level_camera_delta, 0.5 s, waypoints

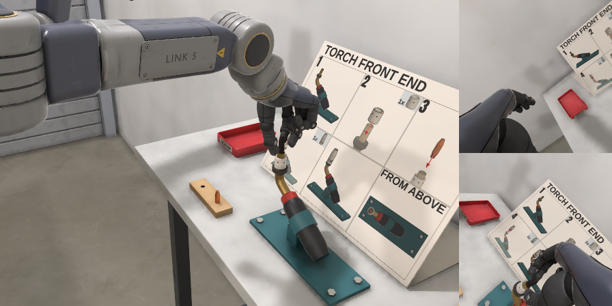R 86 351 672, 6 100 6, 65 -9 75, 22, tips 15 28 124, 24 66 125, 6 66 126, -10 40 66, -21 39 60. L -139 164 963, 0 100 0, -89 0 -45, 96, tips 15 12 123, 21 -106 124, 4 -106 125, -13 -107 122, -28 -104 102. Base. Camera 524, 0 48 87, 100 0 0

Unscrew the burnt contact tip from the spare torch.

R501500501500566500499t500501499m500500500r500500500l500500500
